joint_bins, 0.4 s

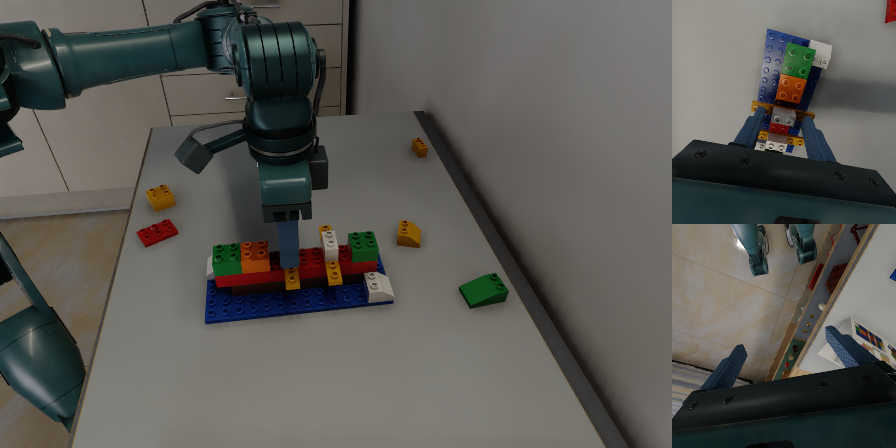R joints 114 17 -68 94 -63 115 -92, 351 -34 285, 0 0 -100, 0 100 0, 110. L joints 53 83 -38 112 92 -106 83, 363 420 88, 0 0 -100, -83 56 0, 51. Torso joints 257. Base. Camera 691 183 463, -54 52 -66, 68 73 2

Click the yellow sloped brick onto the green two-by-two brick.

128 128 128 128 128 128 128 255 140 121 135 123 131 109 130 119 128 128 128 128
